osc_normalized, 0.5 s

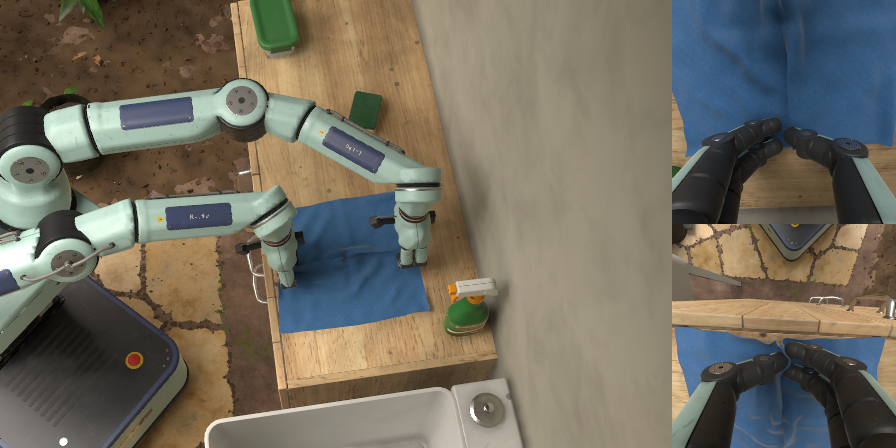R 505 413 839, 4 8 -100, -71 70 3, 0, tips 0 -6 170, 15 10 174, -15 10 174. L 685 596 841, 1 -1 -100, -71 70 -1, 0, tips 0 11 173, 15 -12 176, -15 -12 176. Camera 1002 -119 2509, -25 36 -90, 81 59 1

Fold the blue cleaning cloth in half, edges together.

[0.000, 0.000, 0.000, 0.000, 0.000, 0.000, 1.00, 0.000, 0.035, -0.008, 0.000, -0.030, -0.008, 0.000, -0.033, -0.010, 0.000, 0.001, -0.005, 0.000, 0.000, 0.000, 1.00, 0.000, -0.128, -0.062, 0.000, 0.108, -0.042, 0.000, 0.110, -0.042]
